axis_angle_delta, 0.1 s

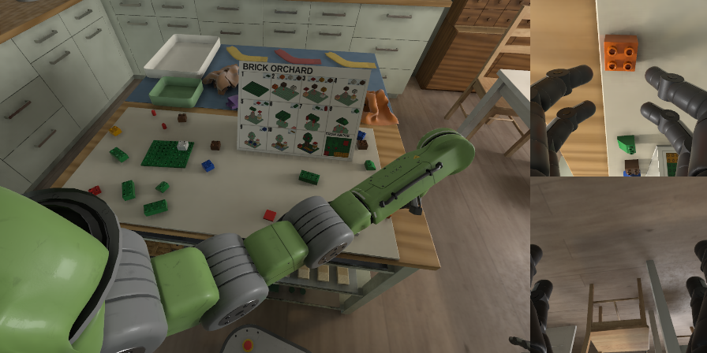R 306 -528 823, 3 -20 -98, 99 12 0, 126, tips 18 -74 147, 18 74 147, -18 74 147, -18 -74 147. L 598 -159 924, 20 5 -98, -24 97 0, 44, tips 18 30 147, 18 -30 146, -18 -30 147, -18 30 146. Base. Head 23 51. Camera 103 26 1513, 58 24 -78, 38 -92 0

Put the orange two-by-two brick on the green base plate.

right position: 0.0 0.0 0.0; index: 0.0 0.0 0.0; middle: 0.0 0.0 0.0; ring: 0.0 0.0 0.0
left position: -0.2 0.1 -1.7; gripper: 4.4; thumb: 0.0 -0.1 0.0; index: 0.0 0.0 0.0; middle: 0.0 0.0 0.0; ring: 0.0 0.0 0.0
base: 0.0 0.0 0.0
